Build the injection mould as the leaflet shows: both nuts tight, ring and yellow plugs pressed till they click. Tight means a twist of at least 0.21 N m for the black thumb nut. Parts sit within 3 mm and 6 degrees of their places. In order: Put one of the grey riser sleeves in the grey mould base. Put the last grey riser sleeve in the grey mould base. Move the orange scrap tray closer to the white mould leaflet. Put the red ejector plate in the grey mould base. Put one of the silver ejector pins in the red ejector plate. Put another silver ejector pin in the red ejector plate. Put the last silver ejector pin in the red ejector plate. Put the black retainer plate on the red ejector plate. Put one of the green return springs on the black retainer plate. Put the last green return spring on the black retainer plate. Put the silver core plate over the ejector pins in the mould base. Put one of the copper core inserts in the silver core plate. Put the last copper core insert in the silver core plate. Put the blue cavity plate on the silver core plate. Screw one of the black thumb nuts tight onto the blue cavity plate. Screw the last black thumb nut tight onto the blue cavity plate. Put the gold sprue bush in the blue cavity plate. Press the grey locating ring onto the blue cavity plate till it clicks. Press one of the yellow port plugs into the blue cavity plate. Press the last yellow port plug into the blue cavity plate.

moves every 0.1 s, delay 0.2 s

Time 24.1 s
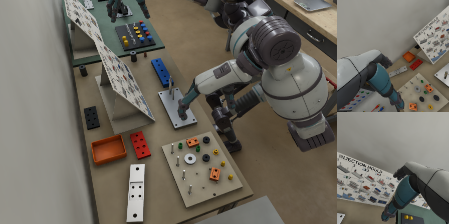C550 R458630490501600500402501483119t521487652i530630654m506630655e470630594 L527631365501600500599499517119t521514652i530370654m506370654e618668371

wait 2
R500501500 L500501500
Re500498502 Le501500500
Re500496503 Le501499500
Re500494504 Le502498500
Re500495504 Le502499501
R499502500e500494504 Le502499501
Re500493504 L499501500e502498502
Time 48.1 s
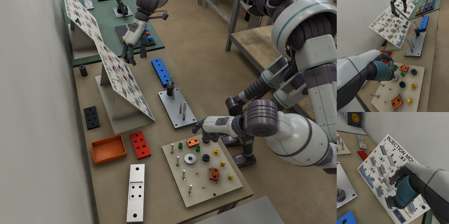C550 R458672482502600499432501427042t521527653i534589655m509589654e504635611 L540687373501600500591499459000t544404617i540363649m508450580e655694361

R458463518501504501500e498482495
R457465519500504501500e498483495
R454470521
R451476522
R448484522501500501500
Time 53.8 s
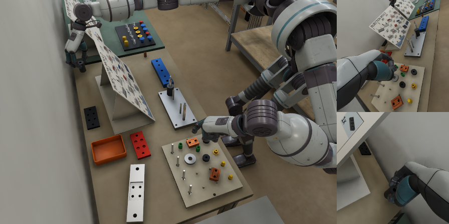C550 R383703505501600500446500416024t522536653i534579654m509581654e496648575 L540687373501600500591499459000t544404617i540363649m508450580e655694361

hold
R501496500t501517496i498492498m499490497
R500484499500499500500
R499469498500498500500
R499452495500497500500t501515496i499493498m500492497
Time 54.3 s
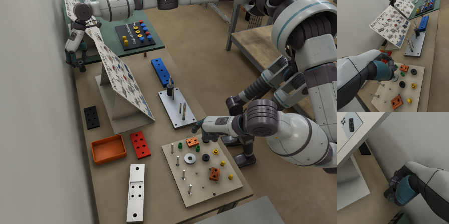C550 R384702505501600500446500416023t521535653i534578654m509580655e496648575 L540687373501600500591499459000t544404617i540363649m508450580e655694361

R501444493500496500500t501513496i499494498m500493497
R502438491500496500500t501511497i499495498m500494497e498464490
R505438490500496500500t501510498i499496499
R509439487500496500500t501511498i499495499
R513441484500496500500t502515496i499493498m500492497
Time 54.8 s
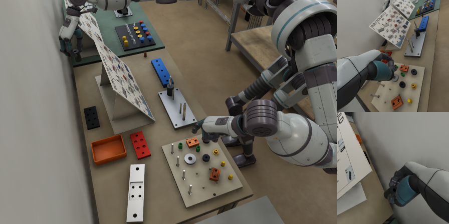C550 R383678502501600499451500413024t521535653i533578654m509580654e494633571 L540687373501600500591499459000t544404617i540363649m508450580e655694361

R519445481500497500500
R525448478500497500500i499494498
R532455475t501513497e502482513
R538463471500498500500
R544474468
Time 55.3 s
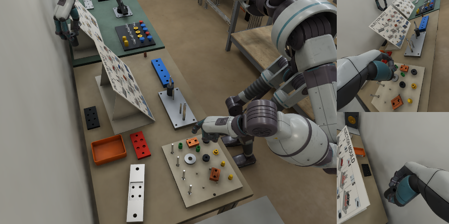C550 R392650492501600499456500410024t522535653i533578654m509580654e495622572 L540687373501600500591499459000t544404617i540363649m508450580e655694361

R548484467500500499500
R550491466
R552493467499501499500m500493498e502501515
R553495467e502500512
R553495468e502499509
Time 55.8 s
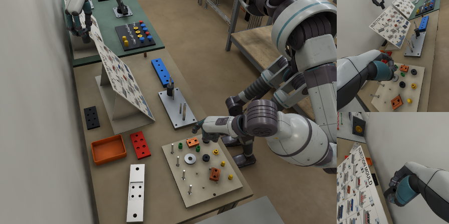C550 R415640476500600500457500410024t521535653i533578654m509580654e496621580 L540687373501600500591499459000t544404617i540363649m508450580e655694361

R553497468499499499500i499495499e501499504
R553499470e500499501
R555501472499498499500e500501502
R556504474499497499500t501511497e500502501
R556508478500495499500t501510497i500496498m499493497e500503501
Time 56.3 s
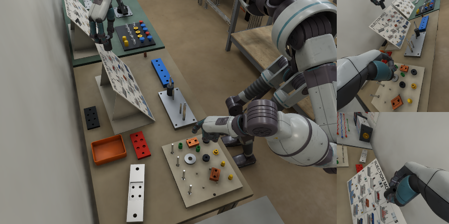C550 R442639461500600499457500410024t521535653i533579655m509581655e496621583 L540687373501600500591499459000t544404617i540363649m508450580e655694361

R556510483500493500500i500496499m499494498e500506502
R556519488499492499500t501510498e500513506
R555523489499493499500t501514497i499494499m500492497e500515505
R553526487499495499500t501516496i499493498m500491496e500512502
R552526481i499492498m500490496
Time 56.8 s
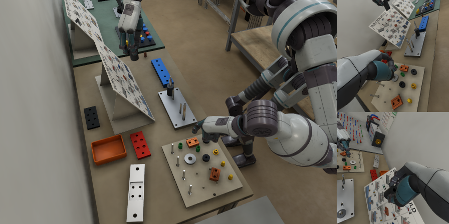C550 R470645452500600499466499406024t522535653i534579655m508581655e496625585 L540687373501600500591499459000t544404617i540363649m508450580e655694361

R550525476500500499500t501515496i499493498m500491497
R549524472500502499500t501514496i499494498m500492497
R547524469500504500500t501513497i499495499
R545524467499504500500t501512497e496506470
R541525467499501499500m499493497e497507467
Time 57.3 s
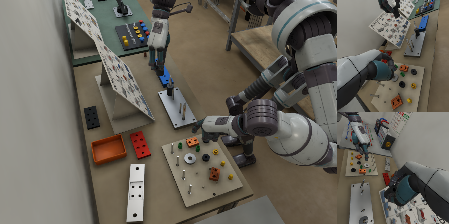C550 R495658441501600498467499406024t521535653i534578655m509580655e495629577 L540687373501600500591499459000t544404617i540363649m508450580e655694361

R536524469500499499500t501511498i499496499m499493498
R529521473500497500500t501510498
R522518478500496500500t501509498m500494498
R514513485499496500500i499497499
R509509490499497500500t500507498m500495498
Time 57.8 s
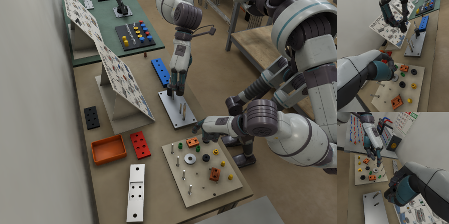C550 R514670426501600498467499406024t522535653i534578655m509580655e494634562 L540687373501600500591499459000t544404617i540363649m508450580e655694361

R504504495499498500500i500498499
Rt500506498m500496498
Rt500508498i500497499m500495498
Rt501511498i499496499m500493498
Rt501515497i499494499m500491497
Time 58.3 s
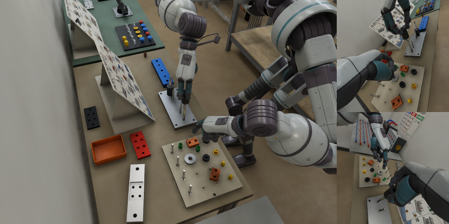C550 R517674422501600498471498404025t522534653i534578655m509580655e494636559 L540687373501600500591499459000t544404617i540363649m508450580e655694361

Rt501516496i499493498
Rt501515496i499494498
Rt501512497i499496499m499493497
Rt501509498i499497499m499494497
hold
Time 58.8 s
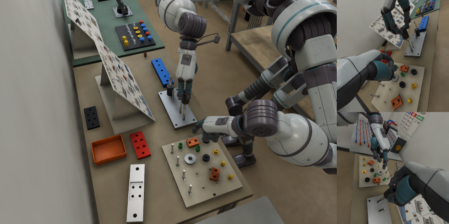C550 R517674422501600498471498404024t522535653i534578655m509580655e494636559 L540687373501600500591499459000t544404617i540363649m508450580e655694361

Rt500508498i499497499m500494498
hold
R500499501t500509498m500494498
hold
Rt500510498
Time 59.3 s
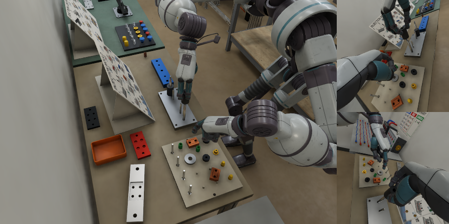C550 R517674422501600498471498404025t522534653i534578655m509580655e494636559 L540687373501600500591499459000t544404617i540363649m508450580e655694361

hold
hold
R500503500501500501500
R501507500t501509498
R501510500501500501500
R500511500t500508498
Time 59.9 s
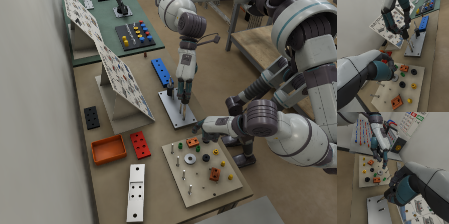C550 R517675423501600498471499404024t522535653i534578655m509580655e494637559 L540687373501600500591499459000t544404617i540363649m508450580e655694361

R500517500e501507500
R500524500e501511502
R500528500e501515502
R500530500e501517503
R500530500
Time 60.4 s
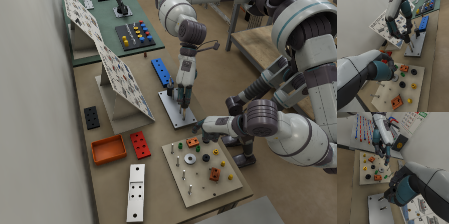C550 R517684423500600499471499404025t522534653i534578655m509580655e495642559 L540687373501600500591499459000t544404617i540363649m508450580e655694361

R500530500
R500530500
R500528500
R500521500
R500513501t501510498
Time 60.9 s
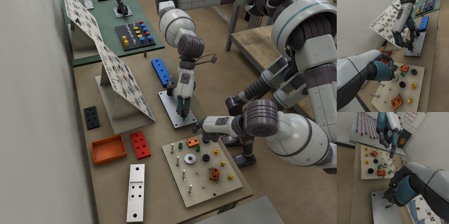C550 R517699422500600499471499404025t522534653i534578655m509580655e496651560 L540687373501600500591499459000t544404617i540363649m508450580e655694361

R500504500
hold
hold
hold
R500501500t500504499i500499500m500497499
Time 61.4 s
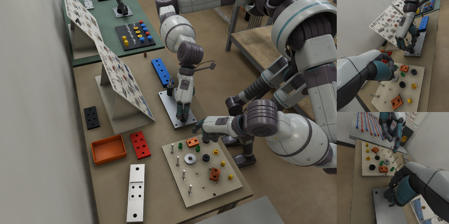C550 R517704423500600499471499404024t522535653i534578655m509580655e496654560 L540687373501600500591499459000t544404617i540363649m508450580e655694361

Rt500501500i500500501m500499500e500497500
Rt500499500i500501500m500501500
Rm500501500
Rt500499499i500501499m500501499
Rt500499500i500502500m500502500
Rt500495500i500505500m500506500
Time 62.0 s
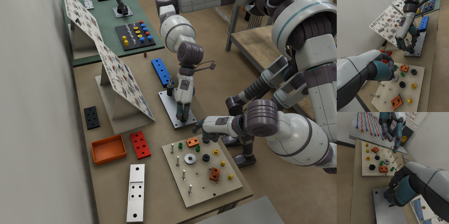C550 R517705422500600499471499404028t522532653i534580655m509582655e496653560 L540687373501600500591499459000t544404617i540363649m508450580e655694361

Rt500493500i500509500m500508500
Rt500495500m500506500
hold
hold
hold
hold
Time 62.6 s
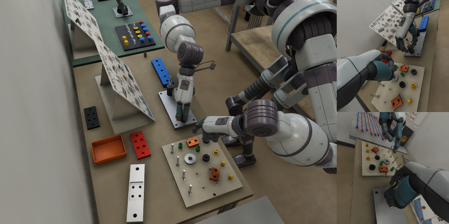C550 R517705423500600499471499404043t522526653i534589655m509590655e496653560 L540687373501600500591499459000t544404617i540363649m508450580e655694361

R500487501 L489505504499497501500
R500472501t500499500i500501500 L476510509499493501500
R499455502t500496500i500505500m500504500 L463515515500489502500
R499449505t500492500i500508500m500508500e495467503 L456518519500487503500
R496446513t500490500i500510500m500511500 L452521521500486503500e472506499
R493451524501501500500t500489500i500510500m500511500 L450520521500485504500e467510502
R488468538501502500500 L449520521500485504500e464515507
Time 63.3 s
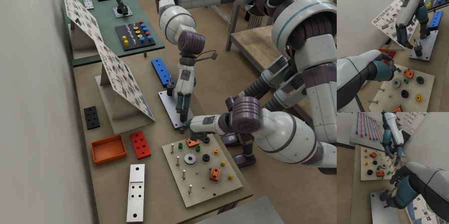C550 R517687424500600499471499404053t522521653i534595655m509595655e494641562 L525694379499600499596501473000t544404617i540363649m508450580e646693359

R485487548500502499500 L450520522500485504500e461519512
R482501555500502499500 L453519522500486504500e462522516
R481506556501502499500 L458518520500488504500e464523518
R482506556501502500500 L465515516500490503500
R483506555501502500500 L473513512500492503500
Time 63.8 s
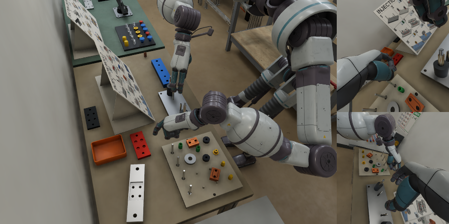C550 R510677445500600499468499405071t521512653i534603655m509604655e496637586 L501704388495600499600505498000t544404617i540363649m508450580e627702364

R483506555501502500500 L481510507500494502500
R483506555501503499500e521502556 L489509505500496502500
R483506555e523500553 L495506502
R483506555501502500500e526500553 L499503501
R483507555501502500500e528502551
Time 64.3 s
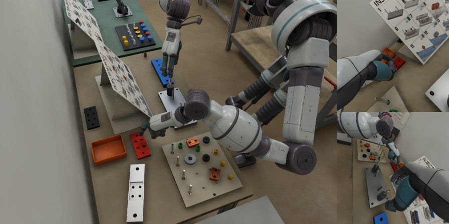C550 R501679473500600499464499407071t521512653i534603655m509604655e506639615 L490709393492600499599508509000t544404617i540363649m508450580e620707369

R482505555501503500500e530499548
R483506555e532500546
R483505554501502499500e533499543
R484508551501502499500e532500538
R485511546501502500500e530500533
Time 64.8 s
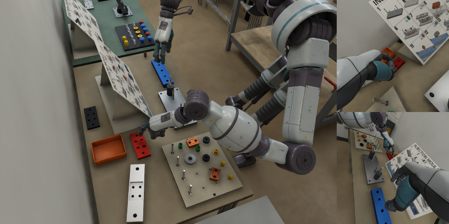C550 R492682500500600500461500408071t521512653i534603655m509604655e521640639 L490710393492600499599508509000t544404617i540363649m508450580e620707369

R489513532
R494512518
R498509506
R499504502
R499500500500501500500
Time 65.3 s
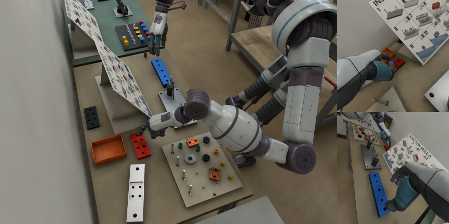C550 R487688517500600500459500409071t521512653i534603655m509604655e531641650 L490710393492600499599508509000t544404617i540363649m508450580e620707369

R500500500
hold
hold
L500514499
L501527498501501500500
